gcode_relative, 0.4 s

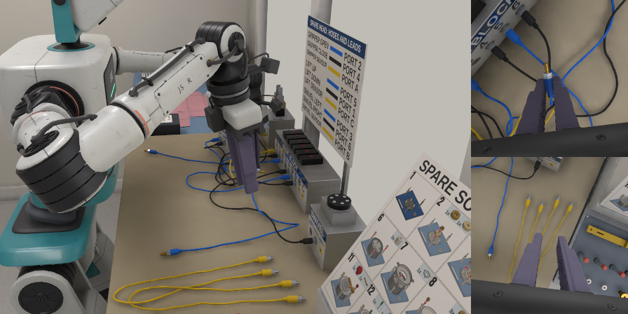R 406 -351 1099, 19 5 -98, 25 -97 0, 23. L 503 64 912, 7 -5 -100, -60 -80 0, 12. Base. Camera 270 -1067 1497, 14 89 -43, 99 -15 1

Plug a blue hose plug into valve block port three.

T2 G91 G1 X28.0 Y26.9 Z-0.2 A-0.1 B0.2 C16.4 S0.1
